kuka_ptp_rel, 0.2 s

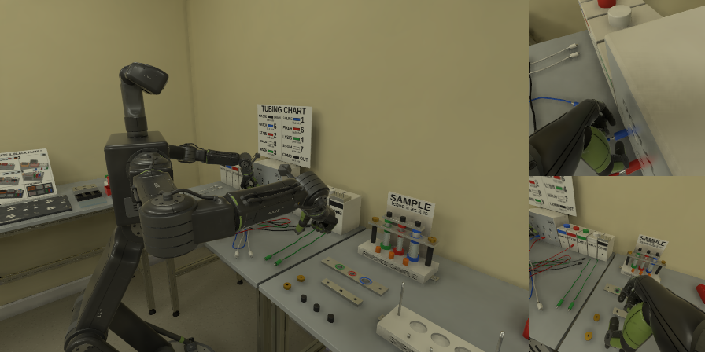R joints 88 91 -86 102 119 -56 -4, 424 -380 1070, -11 43 -90, 97 26 0, 17, tips 17 25 106, 17 69 108, 7 44 74, -10 41 66, -21 39 60. L joints 64 51 -72 73 53 -76 142, 596 418 898, 49 -27 -83, 24 -87 42, 18, tips 17 -25 107, 17 -70 108, 7 -44 70, -10 -42 61, -21 -39 56. Torso joints 474. Base. Camera 24 -1003 1445, 38 88 -28, 92 -40 -1

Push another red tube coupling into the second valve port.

R: PTP_REL {A1 -0.01, A2 -0.07, A3 -0.02, A4 -0.10, A5 0.01, A6 0.00, A7 -0.03}
R: GRIP(17.0)
L: PTP_REL {A1 -0.91, A2 3.67, A3 0.53, A4 6.86, A5 -1.05, A6 -1.16, A7 3.59}
L: GRIP(17.1)
L: SET_middle({middle_x 0.0, middle_y 0.6, middle_z 1.2})
L: SET_ring({ring_x 0.1, ring_y 0.6, ring_z 2.8})
L: SET_little({little_x 0.0, little_y -0.5, little_z 1.3})
